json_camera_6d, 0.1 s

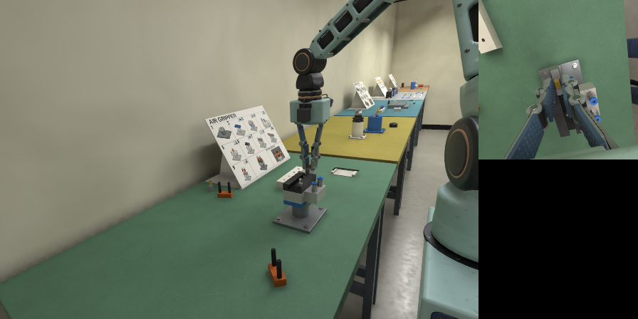R 210 8 762, 8 95 30, 79 12 -60, 13. Base. Camera 400, -8 -95 -30
{"arm": {"position": [0.210, 0.008, 0.762], "rotation": [0.604, -0.287, 0.743, 0.792, 0.117, -0.599], "gripper": 0.013}, "base": [0.000, 0.000, 0.000]}

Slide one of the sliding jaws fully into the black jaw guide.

{"arm": {"position": [0.209, 0.008, 0.761], "rotation": [0.605, -0.287, 0.743, 0.792, 0.118, -0.599], "gripper": 0.000}, "base": [0.000, 0.000, 0.000]}
